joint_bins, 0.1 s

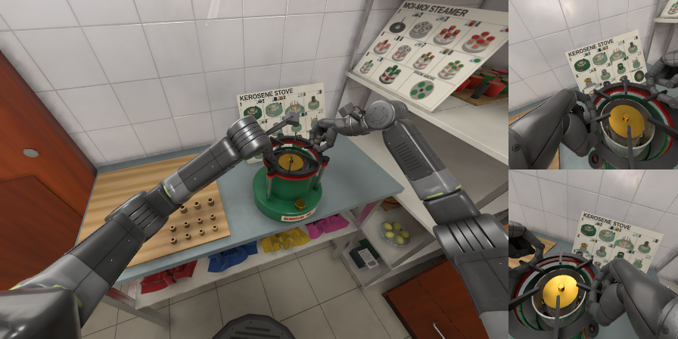R joints 58 31 -38 80 70 -71 15, 592 -140 225, -11 41 -91, 93 35 5, 0, tips 18 36 106, 19 52 108, 7 45 63, -10 43 56, -22 42 51. L joints 55 14 -51 102 19 -93 84, 541 -5 223, 19 -38 -90, -94 -35 -5, 0, tips 19 -36 107, 23 -52 109, 7 -46 63, -10 -43 56, -22 -42 51. Torso joints 386. Base. Head 5 45. Camera 75 6 630, 70 6 -71, 9 -100 0

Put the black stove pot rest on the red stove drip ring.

127 128 128 128 128 129 127 1 128 128 128 128 128 128 128 128 128 128 128 128 128 128 128 127 128 128 128 127 129 128 0 128 128 128 128 128 128 128 128 128 128 128 128 128 128 128 128 128 128 128 128 128
